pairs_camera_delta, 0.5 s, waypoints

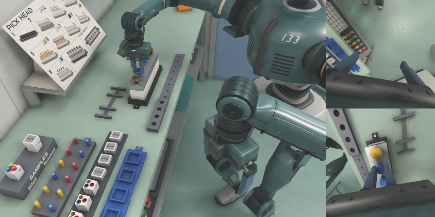R -97 -153 1158, 5 71 71, -97 -14 21, 20. L 138 131 649, 6 71 70, 51 59 -63, 110. Base. Camera 822, -6 -71 -70

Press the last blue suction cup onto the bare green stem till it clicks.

R: position x=+0 y=-3 z=-3 rotation rx=-0.2 ry=-0.3 rz=-0.5 grip=-11 | L: position x=+0 y=+0 z=+0 | base forward=+0 left=+0 turn_left=+0.0
